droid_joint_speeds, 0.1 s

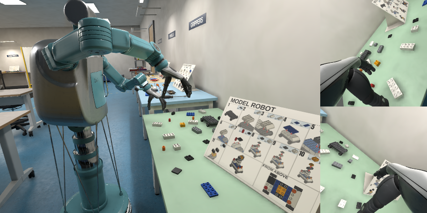R joints 111 46 -108 110 -119 65 -108, 543 -198 280, 0 0 -100, 100 0 0, 96, tips 15 -12 123, 21 106 124, 4 106 125. L joints 33 37 -48 122 20 -82 45, 447 148 122, 0 1 -100, -98 20 0, 81, tips 15 1 124, 24 -95 126, 6 -95 125. Torso joints 332. Base. Camera 458 -1030 458, 1 96 -27, 100 -3 -4

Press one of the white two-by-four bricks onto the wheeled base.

[0.00, 0.00, 0.00, 0.00, 0.00, 0.00, 0.00, 0.00, 0.000, 0.000, 0.000, 0.000, 0.000, 0.000, 0.000, 0.000, 0.000, -0.19, -0.05, -0.15, -0.41, -0.17, 0.65, -0.21, 0.15, 0.000, 0.000, 0.000, 0.000, 0.000, 0.000, 0.000, 0.000, 0.000, 0.000, 0.000, 0.000, 0.00]
